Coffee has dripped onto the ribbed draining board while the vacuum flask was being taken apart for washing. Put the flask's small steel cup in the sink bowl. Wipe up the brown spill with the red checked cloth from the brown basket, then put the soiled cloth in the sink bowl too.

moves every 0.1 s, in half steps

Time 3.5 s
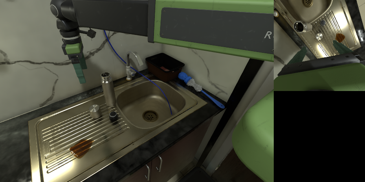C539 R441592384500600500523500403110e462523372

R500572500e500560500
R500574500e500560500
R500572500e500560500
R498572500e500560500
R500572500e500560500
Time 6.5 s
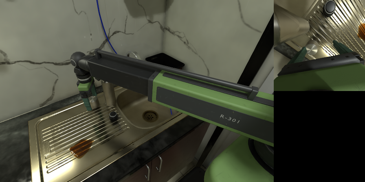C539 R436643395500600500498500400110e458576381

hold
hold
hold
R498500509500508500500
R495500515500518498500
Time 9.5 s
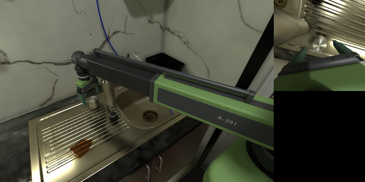C539 R432647405501600500455500411110e453580392

R500514500
R500514500
R500514500
R500512500
R500512500
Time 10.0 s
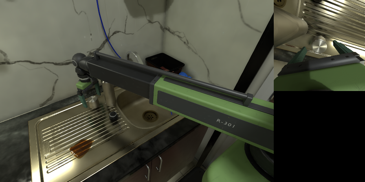C539 R432649405501600500455500411110e453582392

R500512500
R500512500
R500510500
R500510500
R500508500
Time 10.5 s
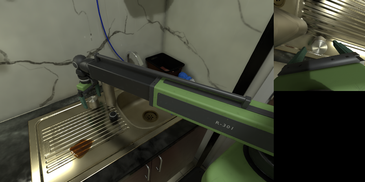C539 R432652405501600500455500411110e453585392

R500506500
R500506500
hold
hold
hold
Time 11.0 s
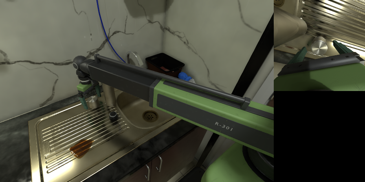C539 R432653405501600500455500411110e453586392

hold
R500500500500500500460
R500500500500500500460
R500500500500500500460
R500500500500500500460
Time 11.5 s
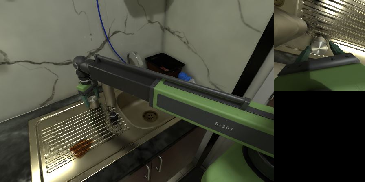C539 R432653405501600500455500411071e453586392

R500500500500500500460
R500500500500500500460
R500500500500500500490
R500500500500500500490
R500500500500500500490
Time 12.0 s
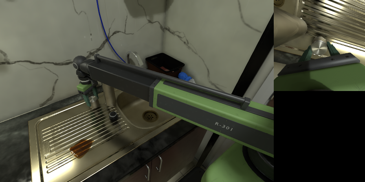C539 R432653405501600500455500411059e453586392

hold
hold
hold
hold
R500496502
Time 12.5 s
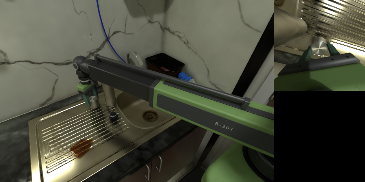C539 R432653405501600500455500411059e453586392

R500486502e502486500
R500470500e502470500
R500452500e502456498
R500434500e502446498
R500428500e502442500
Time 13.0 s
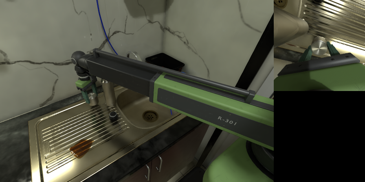C539 R432645405501600500455500411059e453580392

R500426500e502440500
R500426500e502440500
R500428500e502440500
R500426500e502440498
R500432500e502440498
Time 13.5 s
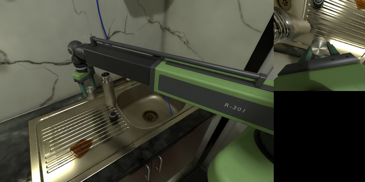C539 R432634405501600500455500411059e453567392

R500444500e502446498
hold
hold
hold
hold
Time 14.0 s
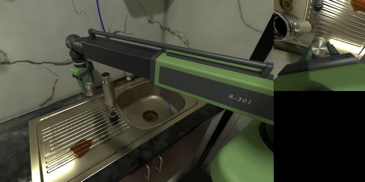C539 R432627405501600500455500411059e453560392

R506500476500504502500
R513500451500508502500
R526500417500514502500
R545498395500518500500
R566500391500522500500
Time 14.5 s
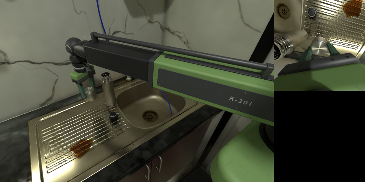C539 R437627392499600500448500415059e458560381

R588500401500522500500
R607500424498522500500
R623500451498522498500
R633500480498524498500
R637500503500524498500
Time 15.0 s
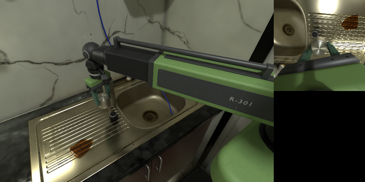C539 R460627380499600500435499424059e480560367

R635498524500522498500
R634498539500522498500
R630500550500522498500
R627500556500524498500
R624500561500524498500
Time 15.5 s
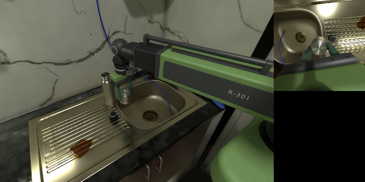C539 R484627388499600500424499435059e505560372

R621500564500522498500
R603500559502518498500
R581500549502514498500
R551500531502510498500
hold
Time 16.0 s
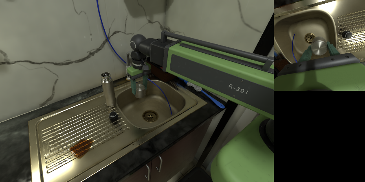C539 R504627399500600500417500445059e521560380

hold
hold
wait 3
R500502500
R500508500e502510500
R500518500e502520500
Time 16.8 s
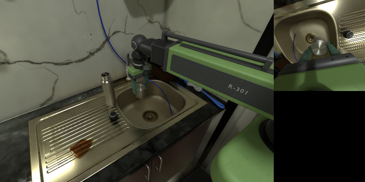C539 R505628399500600500416500445059e522560381

R500532500e502532500
R500544500e502544500
R500554500e502552500
R500564500e502556500
R500572500e502558500
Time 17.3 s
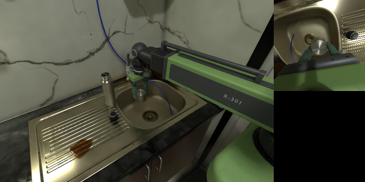C539 R505637399500600500416500445059e522569381

R498572500e502560500
R498574500e502560500
R500572500e502560500
R500572500e502560500
R500574500e502560500
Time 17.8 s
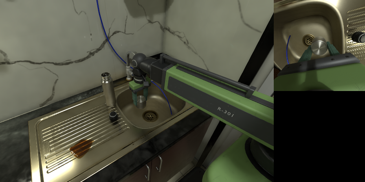C539 R505650399500600500416500445059e522581381

R500574500e502560500
R500574500e502560500
R500574500e502560500
R500572500e502560500
R500572500e502560500
